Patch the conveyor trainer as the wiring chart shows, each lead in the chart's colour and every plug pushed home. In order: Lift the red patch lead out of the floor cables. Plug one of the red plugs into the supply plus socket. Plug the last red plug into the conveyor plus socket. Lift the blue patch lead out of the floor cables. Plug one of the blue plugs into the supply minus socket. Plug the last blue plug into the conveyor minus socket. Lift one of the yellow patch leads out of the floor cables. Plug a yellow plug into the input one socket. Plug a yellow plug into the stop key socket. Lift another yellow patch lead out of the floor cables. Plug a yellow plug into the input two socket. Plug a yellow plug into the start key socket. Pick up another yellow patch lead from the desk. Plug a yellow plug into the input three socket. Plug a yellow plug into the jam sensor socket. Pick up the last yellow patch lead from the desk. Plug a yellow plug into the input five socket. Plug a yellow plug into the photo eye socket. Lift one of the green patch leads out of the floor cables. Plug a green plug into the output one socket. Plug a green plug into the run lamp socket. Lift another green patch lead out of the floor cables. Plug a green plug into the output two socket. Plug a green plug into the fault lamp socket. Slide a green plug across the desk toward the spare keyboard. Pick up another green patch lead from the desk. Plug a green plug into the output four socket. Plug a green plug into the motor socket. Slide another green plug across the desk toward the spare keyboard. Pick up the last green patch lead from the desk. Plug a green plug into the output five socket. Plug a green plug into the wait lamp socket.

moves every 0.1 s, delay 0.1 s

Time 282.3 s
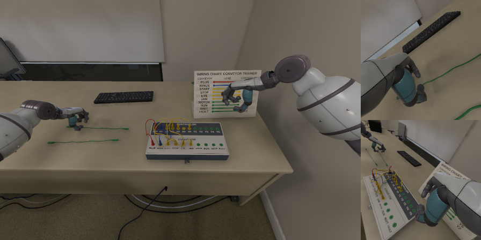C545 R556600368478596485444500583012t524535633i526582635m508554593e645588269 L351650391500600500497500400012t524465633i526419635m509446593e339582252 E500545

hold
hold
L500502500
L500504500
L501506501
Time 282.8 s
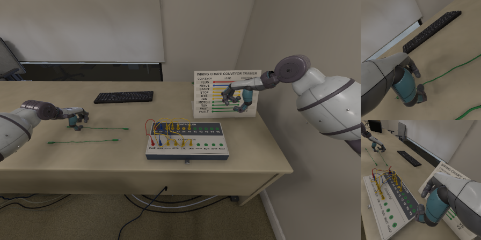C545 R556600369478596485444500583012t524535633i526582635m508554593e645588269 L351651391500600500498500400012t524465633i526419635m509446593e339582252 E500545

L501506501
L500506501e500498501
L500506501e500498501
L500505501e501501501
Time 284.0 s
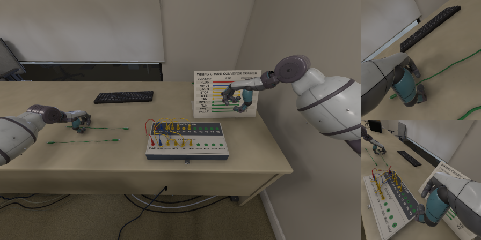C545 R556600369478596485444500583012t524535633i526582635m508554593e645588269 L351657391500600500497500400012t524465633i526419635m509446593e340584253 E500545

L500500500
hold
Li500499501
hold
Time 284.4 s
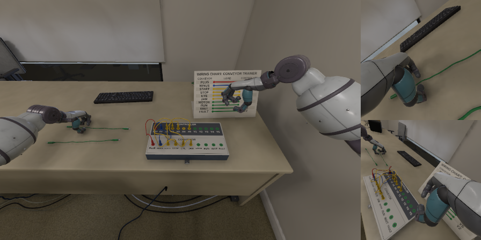C545 R556600369478596485444500583012t524535633i526582635m508554593e645588269 L351657391500600500497500400012t524465633i526419635m509446593e340584253 E500545

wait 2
Li500500501
Lt500496500i500504500
Li500505500
Lt500496500i500505500
Li500505500
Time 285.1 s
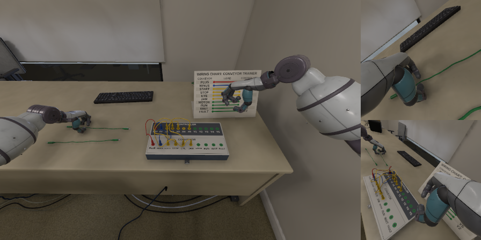C545 R556600369478596485444500583012t524535633i526582635m508554593e645588269 L351657391500600500497500400006t524461633i526424635m509446593e340584253 E500545

Li500504500
Lt500498500i500505500
Lt500497500i500504500
Lt500496500i500504500
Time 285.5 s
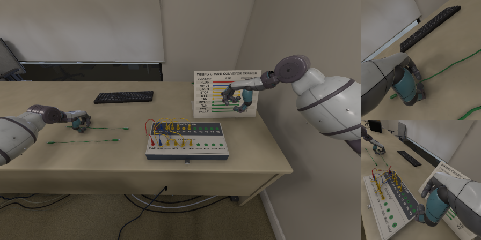C545 R556600369478596485444500583012t524535633i526582635m508554593e645588269 L351657391500600500497500400002t524459633i527429635m509446593e340584253 E500545

Lt500496500i500504500
Lt500496500i500504500
Lt500496500
Lt500496500i500502500
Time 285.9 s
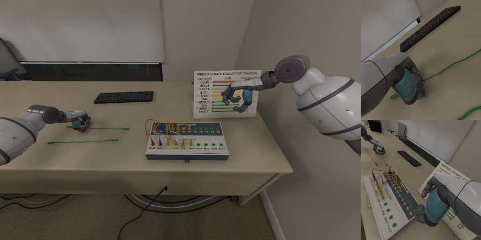C545 R556600369478596485444500583012t524535633i526582635m508554593e645588269 L351657391500600500497500400000t524454633i528434635m509446593e340584253 E500545

L500501500t500496500i500504500
Lt500496500
L500502499t500495500i500504499
Lt500499499i500501499
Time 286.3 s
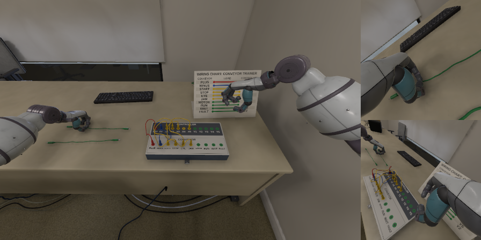C545 R556600369478596485444500583012t524535633i526582635m508554593e645588269 L351657391500600500497500400000t524452634i528435636m509446593e340584253 E500545

Lt501497498i501503498m500500499
Lt501495497i501505497m500501496
L500502500
Lm500500496
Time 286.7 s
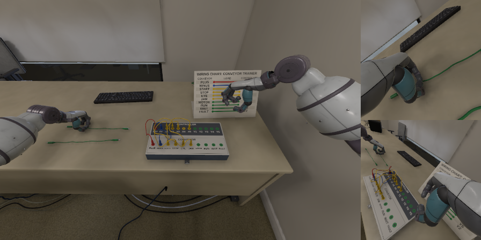C545 R556600369478596485444500583012t524535633i526582635m508554593e645588269 L351657391500600500497500400000t524452634i528435635m509446590e340584253 E500545

Lm500500496
Lm500500496
L500500500m500500496
L501498500m500500496
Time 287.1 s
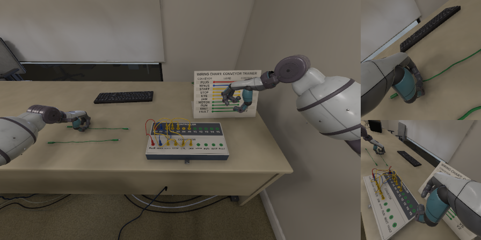C545 R556600369478596485444500583012t524535633i526582635m508554593e645588269 L351657391500600500497500400000t524452634i528435635m509446585e340584253 E500545

L502494500m500500496
L504488500m500500497
L507483500500501500500m500499497
L511478500500502500500
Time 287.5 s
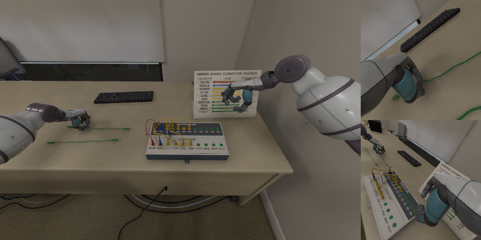C545 R556600369478596485444500583012t524535633i526582635m508554593e645588269 L353653391500600500497500400000t524452634i528435635m509446580e340583253 E500545

L514473500500502500500m500498499
L518468500500503500500
L522463501500503500500
L525459501500504500500
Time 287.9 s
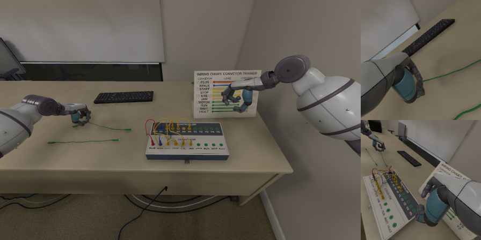C545 R556600369478596485444500583012t524535633i526582635m508554593e645588269 L359642391500600500493500400000t524452634i528435635m509444579e338580252 E500545

L528455500500504499500
L530453500500505499500
L531452500499505500500e499487509
L532452500499505500500
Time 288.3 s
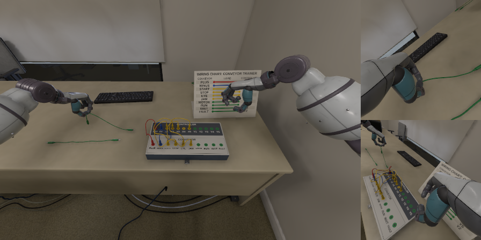C545 R556600369478596485444500583012t524535633i526582635m508554593e645588269 L371623391500600501487501401000t524452634i528435636m509444579e337576254 E500545

L532452500499505499500
L533453500499505499500
L532452500500505499500
L533451500500505500500
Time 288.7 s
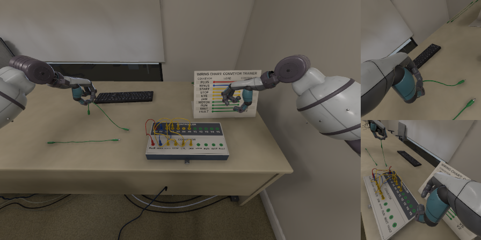C545 R556600368478596485444500583012t524535633i526582635m508554593e645588269 L386601390500600501480501402000t524451634i528435636m509444579e339571261 E500545

L533452498499505500500
L533453497499504500500
L533454496500504499500e508490521
L534454495500505499500e509488522
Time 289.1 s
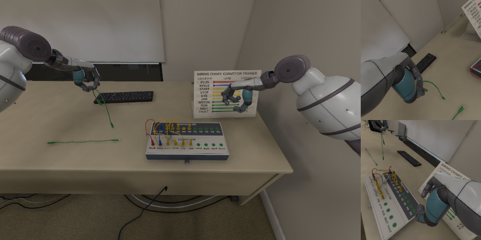C545 R556600368478596485444500583012t524535633i526582635m508554593e645588269 L398583389499600500474500403000t524451634i528435636m509444579e341569268 E500545

L534454493499505500500
L535455492499505500500
L535455491500505500500
L536456489500505499500
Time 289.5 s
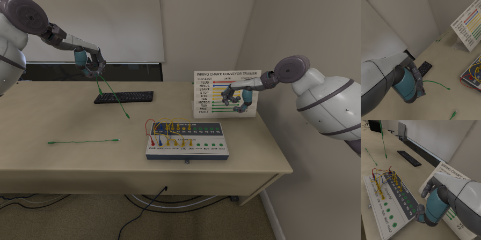C545 R556600369478596485444500583012t524535633i526582635m508554593e645588269 L414562385499600501467500406000t524451634i528435636m509444579e347564280 E500545

L537458487500505499500
L537462487499505500500
L540466486499505500500
L543470485499505500500e517487524
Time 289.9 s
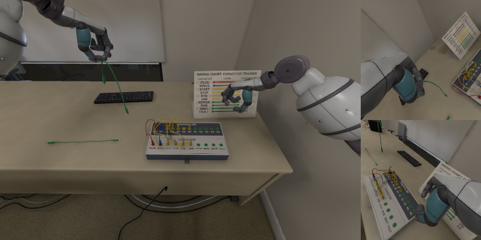C545 R556600369478596485444500583012t524535633i526582635m508554593e645588269 L427548380500600500461500408000t524451634i528435636m509444579e352560287 E500545

L544475485500505500500e517487523
L546478484500505500500
L548483483500505499500
R499499500 L550487482499505499500
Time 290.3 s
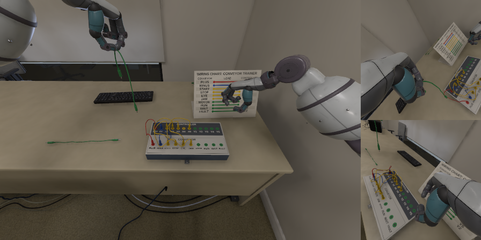C545 R556600368478596485444500583012t524535633i526582635m508554593e645588269 L446537373500600501455500411000t524451634i528435636m509444579e360555297 E500545

R498500500 L552492481499505500500
R493500498 L553494481500505500500
R486499496499500501500 L553495481500505500500
R475497494499500502500 L550497482500504499500
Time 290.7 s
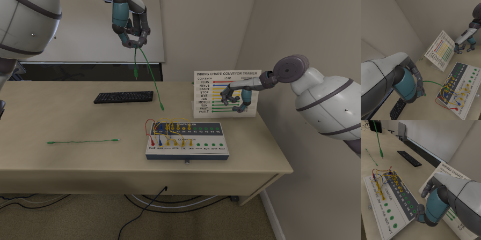C545 R554600368478596485444500583012t524535633i526582635m508554593e644588269 L467534365500600501448500414000t524451634i528435636m509444579e370553307 E500545

R464496492499500502500 L545498483500504499500e525494518
R455496489499500503500 L539497486500504499500
R448496487498500503500 L534497487500503500500
R446496487498500503500 L529498490500502500500e513485509
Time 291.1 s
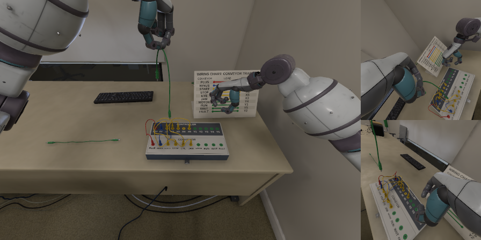C545 R535598363474595482444500583012t524535633i526582635m508554593e637593276 L487533358500600501443500418000t524451634i528435636m509444579e384550317 E500545

R446496487498500503500 L523498492500502499500e505481504
R451495488498500504500 L515499494e503487502
R457496489 L509500496499501499500
R468497493499500502500 L506499498
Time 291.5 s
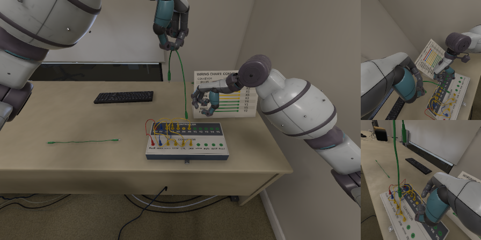C545 R517596359471593480444500583012t524535633i526582635m508554593e629596283 L494533355500600500442500419000t524451634i528435636m509444579e386545318 E500545

R479499495499500502500
R489499497 L501500500
hold
hold
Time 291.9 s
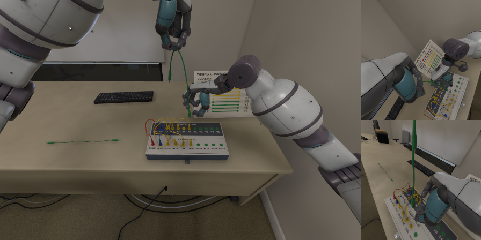C545 R509596357469593479444500583012t524535633i526582635m508554593e624598287 L495533355500600500442500419000t524451634i528435636m509444579e387545319 E500545

hold
hold
hold
hold
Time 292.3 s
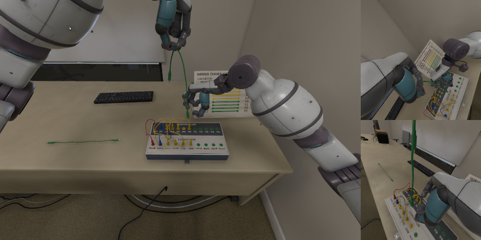C545 R509596357469593479444500583012t524535633i526582635m508554593e624598287 L495533355500600500442500419000t524451634i528435636m509444579e387545319 E500545

hold
hold
hold
hold
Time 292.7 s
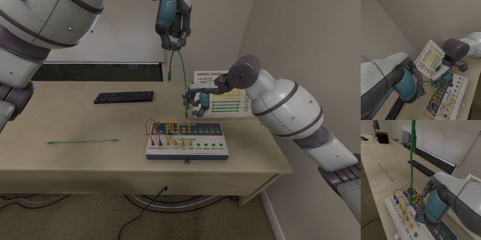C545 R509596357469593479444500583012t524535633i526582635m508554593e624598287 L495533355500600500442500419000t524451634i528435636m509444579e387545319 E500545

hold
hold
hold
hold
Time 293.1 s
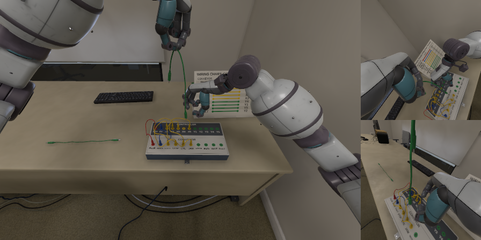C545 R509596357469593479444500583012t524535633i526582635m508554593e624598287 L495533355500600500442500419000t524451634i528435636m509444579e387545319 E500545

hold
hold
hold
hold
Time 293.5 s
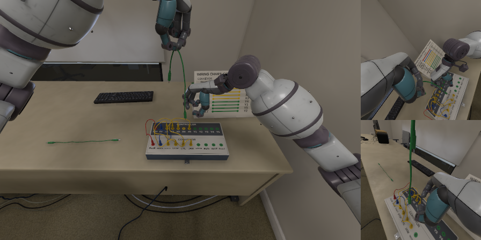C545 R509596357469593479444500583012t524535633i526582635m508554593e624598287 L495533355500600500442500419000t524451634i528435636m509444579e387545319 E500545

hold
R498500498500500499500
R496500496
R492499493500500497500
R489499491500500496500
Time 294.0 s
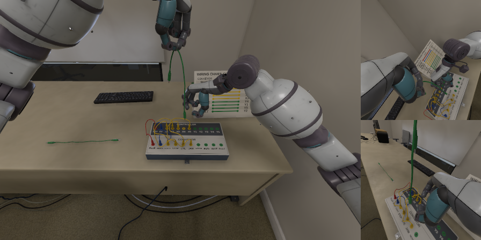C545 R508596356470593479444501583012t524535633i526582635m508554593e623598288 L495533355500600500442500419000t524451634i528435636m509444579e387545319 E500545

R486498489500500496500
R487499489499500496500
R491499492500500497500
R494499495500500498500
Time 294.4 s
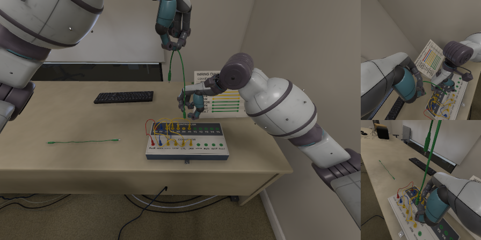C545 R503595352475594479444504583012t524535633i526582635m508554593e620598291 L495533355500600500442500419000t524451634i528435636m509444579e387545319 E500545

R497499497
hold
hold
hold
hold
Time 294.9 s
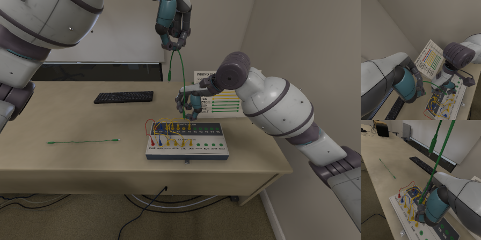C545 R502595351477595479444505583012t524535633i526582635m508554593e619597293 L495533355500600500442500419000t524451634i528435636m509444579e387545319 E500545

R498500499t500503500i500497500
R497500499t500504500i500496501
R497500499i500496501
Rt500502500i501495500
Rt500502500i501494500
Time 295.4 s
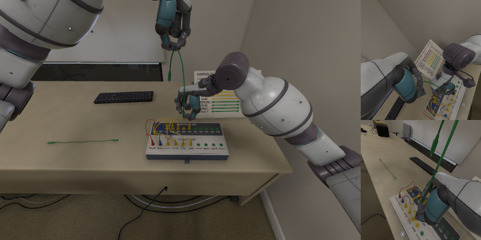C545 R501595350477595479444505583007t524539633i526578636m508554593e618597293 L495533355500600500442500419000t524451634i528435636m509444579e387545319 E500545

Rt500502500i501494500
Rt500503500i501495500
Rt500504500i501494500
Rt500504500i500495500
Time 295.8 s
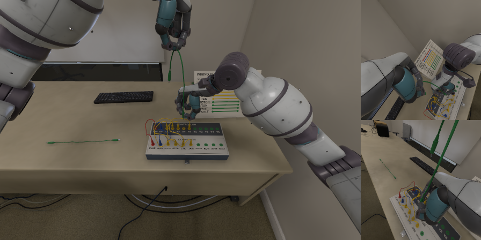C545 R501595350477595479444505583001t524541634i528571636m508554593e618597293 L495533355500600500442500419000t524451634i528435636m509444579e387545319 E500545

Rt500501498i500498498
Rt501506496i501494495m500500497
Rt501511494i502490493m500499496
Rt502511495i502490494m500500496
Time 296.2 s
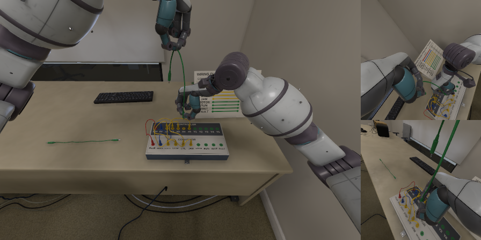C545 R501595350477595479444505583000t524543632i527569635m508554590e618597293 L495533355500600500442500419000t524451634i528435636m509444579e387545319 E500545

Rt501512495i502489494m500500496
Rm500500496
Rm500500496
Rt502511495m500500496
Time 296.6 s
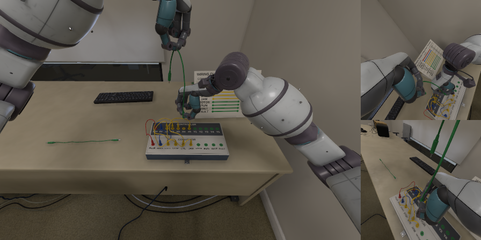C545 R501595350477595479444505583000t524543632i527569635m508554586e618597293 L495533355500600500442500419000t524451634i528435636m509444579e387545319 E500545

R502497500 L498501500
R504493499500499500500m500500496 L496503499500501499500
R506485498501498501500 L493505498499502498500
R509478497501498502500 L489507498498502497500
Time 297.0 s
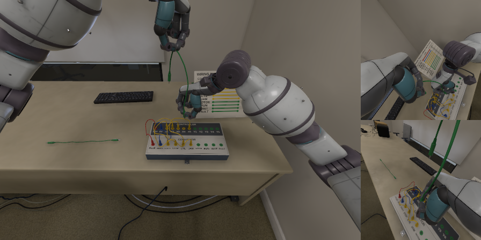C545 R502592350476595479443504582000t524543632i527569635m509554580e619596293 L494534354501600500441500420000t524451634i528435636m509444579e385546318 E500545

R513469497501497502500m500501498 L487511497496502496500
R516463496501496503500 L487514497496503495500
R516456496502495504500 L490518496495504494500
R515452495502495504500 L492520496494504493500
